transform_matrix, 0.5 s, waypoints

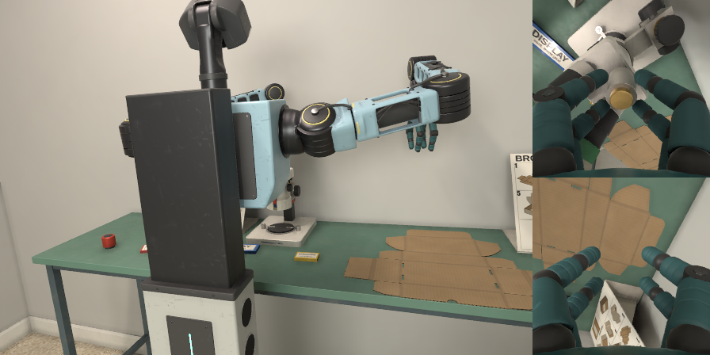R 440 -466 1099, 0 0 -100, 96 27 0, 40, tips 19 -28 131, 19 28 131, -19 28 131, -19 -28 131. L 499 -4 1062, 1 0 -100, 80 -60 1, 25, tips 19 20 131, 19 -20 131, -19 -20 131, -19 20 131. Base. Camera -748 -400 1262, 92 33 -20, 32 -94 -7
right matrix: -0.268 0.963 0.001 0.440 0.963 0.268 0.000 -0.466 0.000 0.001 -1.000 1.099; gripper: 0.040; thumb: 0.019 -0.028 0.131; index: 0.019 0.028 0.131; middle: -0.019 0.028 0.131; ring: -0.019 -0.028 0.131
left matrix: 0.601 0.799 0.014 0.499 0.799 -0.601 0.002 -0.004 0.010 0.010 -1.000 1.062; gripper: 0.025; thumb: 0.019 0.020 0.131; index: 0.019 -0.020 0.131; middle: -0.019 -0.020 0.131; ring: -0.019 0.020 0.131
base: 0.000 0.000 0.000

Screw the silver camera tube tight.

right matrix: -0.268 0.963 0.001 0.441 0.963 0.268 0.000 -0.466 -0.001 0.001 -1.000 1.099; middle: -0.019 0.028 0.132
left matrix: -0.468 0.884 0.012 0.499 0.884 0.468 0.001 -0.004 -0.005 0.011 -1.000 1.062; thumb: 0.019 0.021 0.131; index: 0.019 -0.021 0.131; middle: -0.019 -0.021 0.131; ring: -0.019 0.021 0.131
